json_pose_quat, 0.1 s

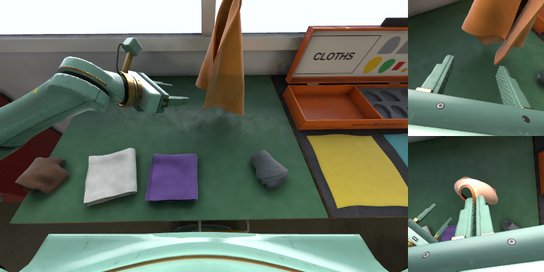R 536 -61 1210, 40 0 -92, 9 -100 4, 4. L 496 80 991, 56 -60 -57, -73 -69 0, 64. Base. Head 0 57. Camera 170 0 1279, 54 0 -84, 0 -100 0
{"right": {"position": [0.536, -0.061, 1.210], "rotation": [0.011, 0.978, 0.047, 0.204], "gripper": 0.004}, "left": {"position": [0.496, 0.080, 0.991], "rotation": [0.184, 0.814, -0.351, 0.425], "gripper": 0.064}, "base": [0.000, 0.000, 0.000], "head": [0.001, 0.999]}

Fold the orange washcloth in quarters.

{"right": {"gripper": 0.006}, "left": {"position": [0.492, 0.073, 0.988], "rotation": [0.198, 0.802, -0.360, 0.433], "gripper": 0.061}, "head": [0.004, 0.997]}
